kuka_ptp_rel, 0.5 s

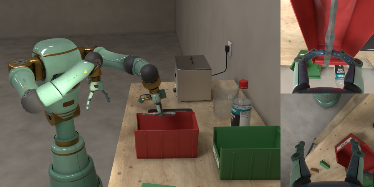R joints 83 19 -63 105 86 -115 -8, 357 -14 1094, 0 0 -100, 0 100 0, 83, tips 0 -50 96, 0 49 97. L joints 89 16 -72 52 63 -97 -14, 554 132 1057, 17 16 -97, -70 72 0, 8, tips 0 11 84, 0 -8 85. Torso joints 430. Camera 1273 -592 1562, -70 61 -38, 67 74 -5

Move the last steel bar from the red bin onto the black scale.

L: PTP_REL {A1 -2.21, A2 8.79, A3 1.24, A4 11.71, A5 0.73, A6 -1.91, A7 2.10}
L: GRIP(0.0)
